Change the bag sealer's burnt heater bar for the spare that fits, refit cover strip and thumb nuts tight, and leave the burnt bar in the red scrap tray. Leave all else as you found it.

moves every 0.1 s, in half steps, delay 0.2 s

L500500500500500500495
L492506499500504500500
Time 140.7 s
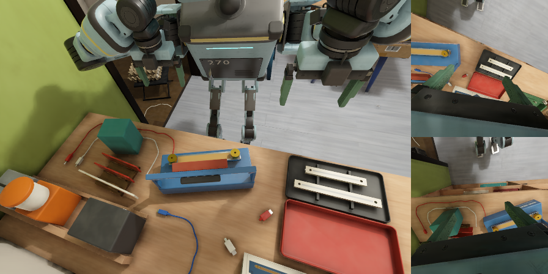C555 R456603371499600500599501485110e392584396 L549587324499600500599501485110e606567362

L477514499500512500486e490490501
L460526500500518500500e482490497
L448534501500524500491e472504487
L441542499500528500500e464514481
L439540498500528500491
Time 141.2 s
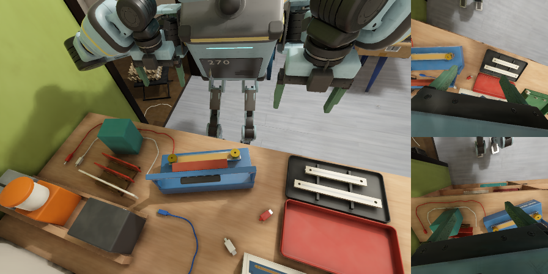C555 R456603371499600500599501485110e392584396 L539594324500600500595500470087e602567361

L439540498500528500500
L441540499498528501491
L442540498500528500500
L442538498500528500494
L446534497500526500500
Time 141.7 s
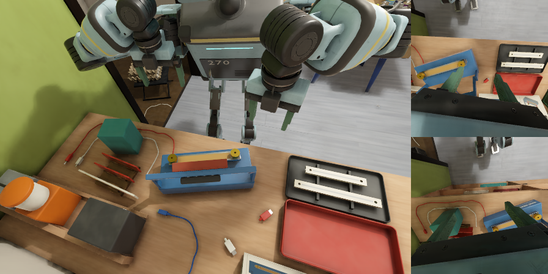C555 R456603371499600500599501485110e392584396 L525604324500600500585500447069e591571356

L452528497498522501497
L463524498498518501500
L473516500500514500500
L483510499
L494504500500502500500
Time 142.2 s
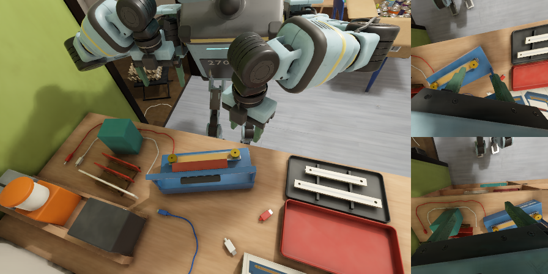C555 R456603371499600500599501485110e392584396 L512611323500600500573500431060e581575353

L500500500
hold
hold
L497508500500504500500
L494518500500508500496
L494532500500514500500e499510496
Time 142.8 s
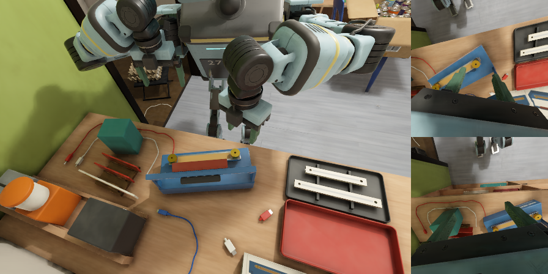C555 R456603371499600500599501485110e392584396 L512612323500600500572500431060e580576353

L493544498500518500493
L492550499500520500500
L489550499500522500500
L489544499500520500500
L492538499500516500497
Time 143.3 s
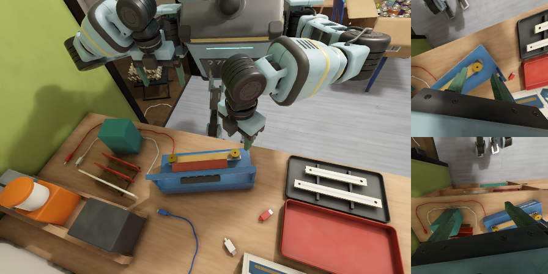C555 R456603371499600500599501485110e392584396 L509624323500600500559500419053e580581351

L494530500500514500500
L497522500500510500500
L497512500501506502500
hold
L500500500
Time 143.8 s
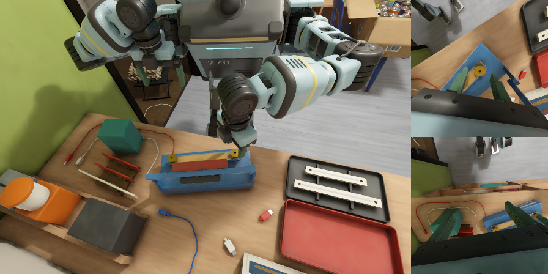C555 R456603371499600500599501485110e392584396 L508631323500600500549500413050e579586350

hold
hold
L500504500500496500500
L500508500500488500497
L500514497500480500500
L500518497500474500500
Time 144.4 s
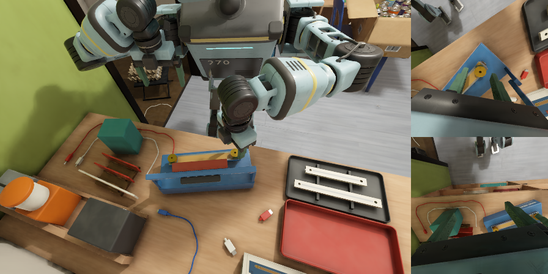C555 R456603371499600500599501485110e392584396 L508632323499600501551501414049e579586350

L500520500499474498500
L500518500499476498500
L499514498500482500500
L499510498501488502500
L500506500500492500500
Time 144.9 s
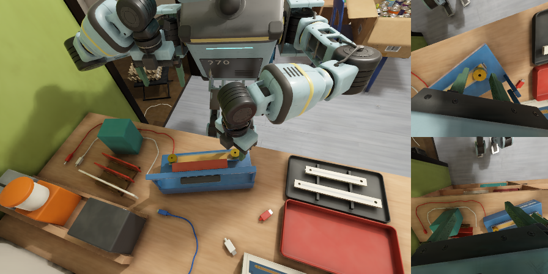C555 R456603371499600500599501485110e392584396 L508636322500600500569500428047e579588350

hold
hold
L500498500500500500473
hold
hold
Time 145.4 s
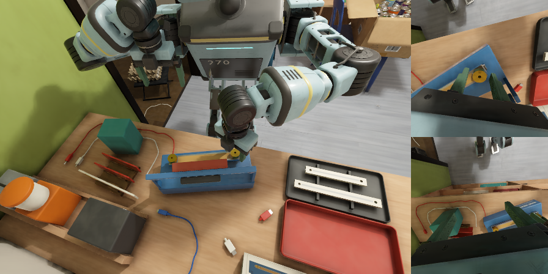C555 R456603371499600500599501485110e392584396 L508638322500600500572500431044e579588350

hold
hold
hold
L500500500500486500500
L500502500500470500500e501494502
L498502501500452500500
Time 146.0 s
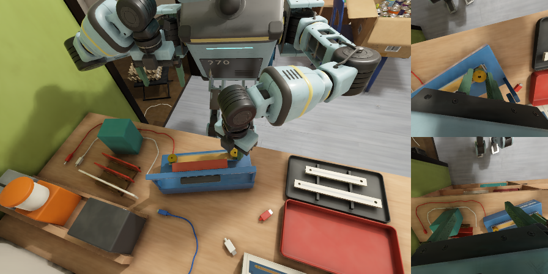C555 R456603371499600500599501485110e392584396 L508637322500600500575500434029e579588350

L498502501500438500500
L498502501500432500500
L498502501498430501500
L498502501498430501500e501490502
L498502501500432500500
